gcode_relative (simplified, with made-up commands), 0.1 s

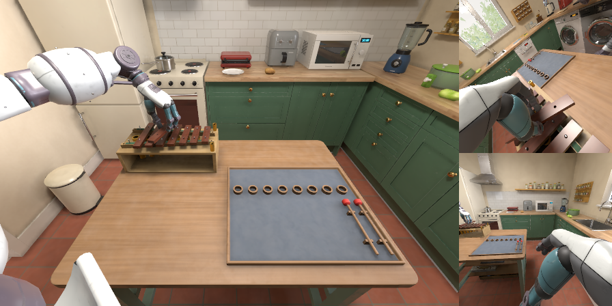R 401 -551 1152, -7 55 -83, 92 35 15, 119, tips 21 -13 152, 30 130 154, 6 130 155. L 541 679 1001, 0 -1 -100, -43 90 0, 23, tips 21 -35 154, 34 -79 155, 9 -79 155. Base. Head 40 38. Camera 212 56 1371, 60 51 -61, 65 -76 0

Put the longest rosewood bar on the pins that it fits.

T2 G91 G1 X-12.9 Y19.6 Z0.6 A0.0 B0.2 C2.4 S8.1
